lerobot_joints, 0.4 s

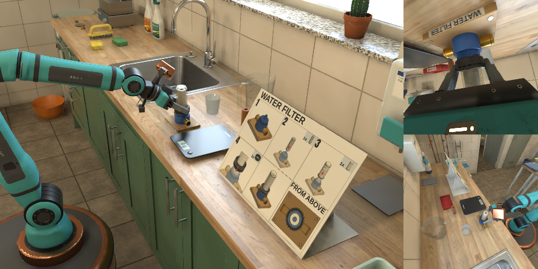R joints 15 -20 125 2 19 -2, 610 -139 71, 80 -20 -57, 24 97 0, 58. Base. Camera -83 -1381 771, 46 73 -50, 85 -53 0
{"j1.pos": 14.5, "j2.pos": -19.7, "j3.pos": 125.4, "j4.pos": 1.7, "j5.pos": 19.2, "j6.pos": -2.3, "grip.pos": 53, "forward.pos": 0.0, "left.pos": 0.0, "turn_left.pos": 0.0}

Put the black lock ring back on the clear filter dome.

{"j1.pos": 11.0, "j2.pos": -19.6, "j3.pos": 125.2, "j4.pos": -23.1, "j5.pos": 21.2, "j6.pos": 27.1, "grip.pos": 44, "forward.pos": -0.1, "left.pos": -0.1, "turn_left.pos": 0.0}
